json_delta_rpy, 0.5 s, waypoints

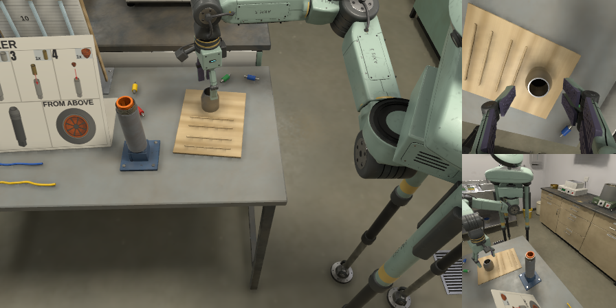R 720 -109 94, 0 0 -100, 69 -72 0, 74. Base. Camera 327 598 859, 24 -54 -81, -90 -43 1

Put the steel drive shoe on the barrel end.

{"arm": {"position": {"x": -0.2, "y": -0.2, "z": -56.2}}, "base": {"forward": 0.0, "left": -0.2, "turn_left": 0.0}}
